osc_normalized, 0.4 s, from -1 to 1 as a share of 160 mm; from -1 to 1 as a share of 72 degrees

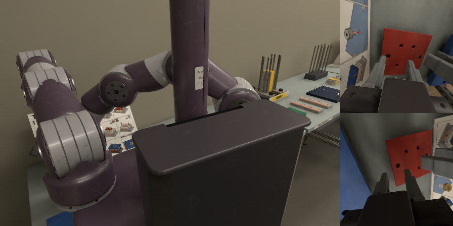R 359 235 56, 37 6 -93, 92 14 38, 36. L 449 267 58, -27 -4 -96, -95 -15 28, 45. Base. Camera -342 156 644, 83 -34 -44, -40 -91 -5

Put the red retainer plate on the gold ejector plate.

[0.071, 0.071, -0.067, 0.000, 0.000, 0.000, 0.24, 0.058, -0.020, -0.083, 0.000, 0.000, 0.000, 0.04, 0.000, 0.000, 0.000]
